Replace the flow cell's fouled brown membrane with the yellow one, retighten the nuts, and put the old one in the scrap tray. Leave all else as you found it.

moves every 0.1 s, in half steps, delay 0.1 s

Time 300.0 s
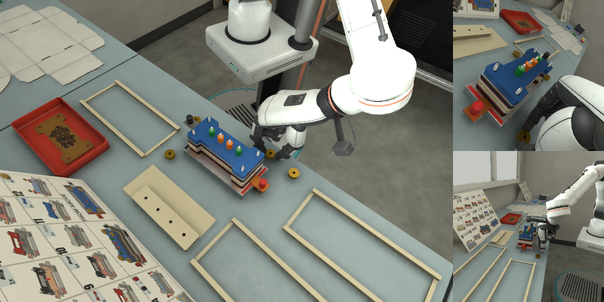C555 R531636346499600501410499544007t522547676i523588678m509562596r486558585l470557577e538533428

R499482502m500500496r499501496l500501497
R499480502m500500496
R499484502
R499488502m500502498r500502499l500501499
hold
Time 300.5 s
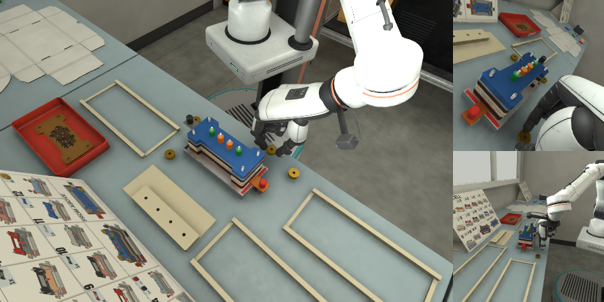C555 R531632346499600501410499544007t522547676i522588678m510562590r486558581l469559573e538532429

hold
Rr499502499
hold
R498496501
R496482499498498499500
R495462496498494499500
R487432488500486500500
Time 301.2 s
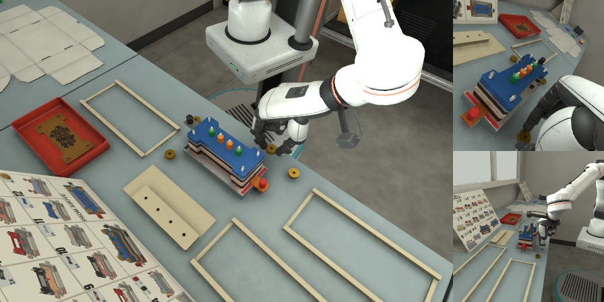C555 R531630345499600500410499543008t522547676i522588678m510564589r485561580l469560572e538531430

R477410477500476500500
R466406464500462500500
R459416452500450500500
R450446441500440500500
R443476435500432500500
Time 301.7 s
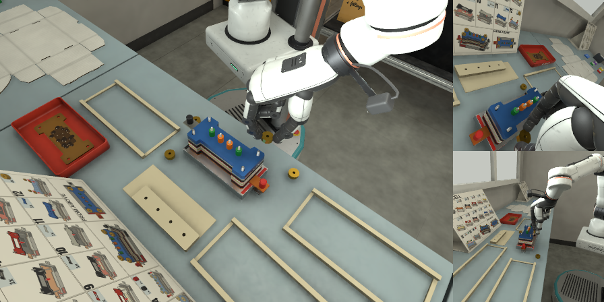C555 R524609337500600501401500515008t522547676i522588678m510564589r485561580l469560572e534526436

R449504445498440501500
R460520458496454501500
R479528478496474501500
R494528492t500510497i502488497
R500518500
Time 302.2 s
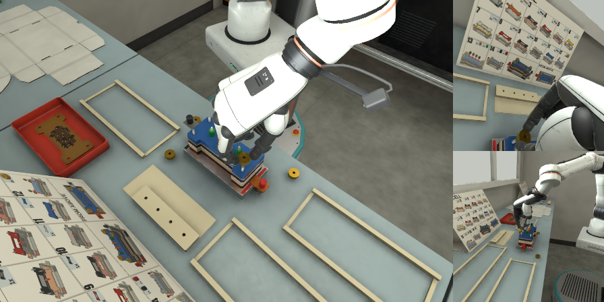C555 R512610324500600502405500468008t522547676i522588678m510564589r485561580l469560572e529524439

hold
hold
R501498502498500499500
hold
hold
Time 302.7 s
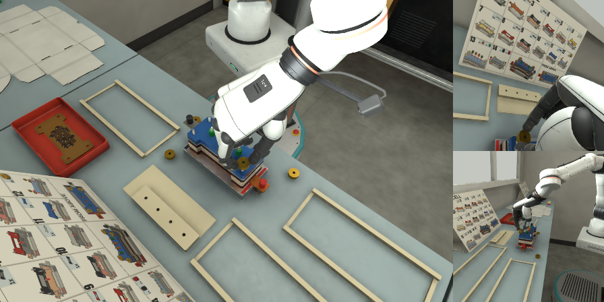C555 R512612324499600500405500467008t521547676i522588678m510564589r485561580l469560572e529524439

R499500504
hold
R499504504
R499506502
R499508502
